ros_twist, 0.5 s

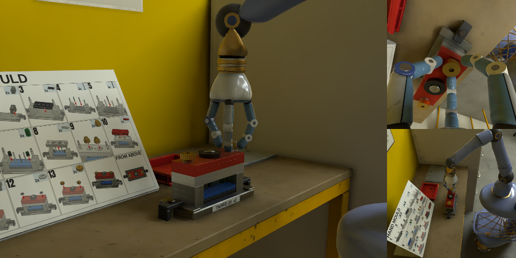R 454 135 117, 1 0 -100, -100 -10 -1, 35, tips 0 -26 147, 23 13 147, -22 13 147. Base. Camera -137 834 295, 70 -70 -16, -71 -71 1

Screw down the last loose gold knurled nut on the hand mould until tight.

twist: {linear: {x: 0.000, y: 0.001, z: 0.001}, angular: {x: 0.00, y: 0.00, z: -0.13}}
gripper: {position: 0.012}
thumb: {thumb_x: 0.000, thumb_y: 0.012, thumb_z: 0.000}
index: {index_x: -0.013, index_y: -0.007, index_z: 0.000}
middle: {middle_x: 0.010, middle_y: -0.006, middle_z: 0.000}
cmd_vel: {linear: {x: 0.000, y: 0.000}, angular: {z: 0.000}}
